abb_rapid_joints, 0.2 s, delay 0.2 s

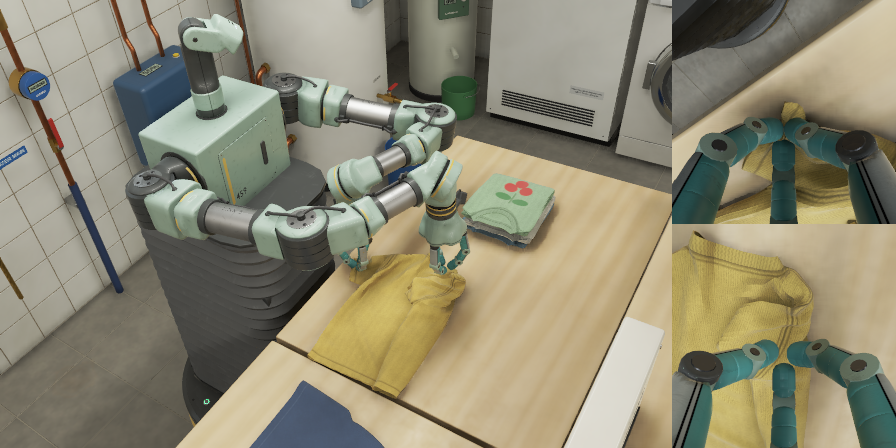R joints 95 0 -89 68 127 -109 131, 553 68 892, 5 4 -100, 88 -47 2, 8, tips 0 -13 147, 10 6 146, -10 6 146. L joints 83 21 -88 129 -134 115 155, 341 46 817, 1 0 -100, 8 100 0, 3, tips 0 9 147, 7 -5 148, -9 -6 147. Torso joints 259. Base. Camera 1004 -841 1900, -47 59 -65, 82 56 -9
T_ROB_R: MoveAbsJ [94.7,0.3,-88.7,68.0,127.0,-108.8,130.8], vmax, fine, tool0;
T_ROB_R: g_MoveTo 8.3;
T_ROB_R: Set_thumb [0.0,-13.5,146.6];
T_ROB_R: Set_index [9.6,5.9,145.9];
T_ROB_R: Set_middle [-10.3,5.8,146.1];
T_ROB_L: MoveAbsJ [83.0,21.0,-88.4,128.7,-134.2,114.6,154.8], vmax, fine, tool0;
T_ROB_L: g_MoveTo 3.1;
T_ROB_L: Set_thumb [0.0,9.1,147.3];
T_ROB_L: Set_index [7.5,-4.8,148.2];
T_ROB_L: Set_middle [-9.0,-5.6,147.1];
Set_torso [258.5];
Set_base [0.0,0.0,0.0];

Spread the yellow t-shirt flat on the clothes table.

T_ROB_R: MoveAbsJ [93.5,1.6,-89.2,71.0,133.2,-111.4,128.8], vmax, fine, tool0;
T_ROB_R: g_MoveTo 31.7;
T_ROB_R: Set_thumb [0.0,-24.5,146.6];
T_ROB_R: Set_index [21.0,12.0,146.3];
T_ROB_R: Set_middle [-20.5,12.2,146.2];
T_ROB_L: MoveAbsJ [82.7,21.0,-88.6,128.6,-134.3,114.4,154.8], vmax, fine, tool0;
T_ROB_L: g_MoveTo 0.0;
T_ROB_L: Set_thumb [0.0,-1.3,142.2];
T_ROB_L: Set_index [-6.4,4.4,139.4];
T_ROB_L: Set_middle [3.3,1.7,139.6];
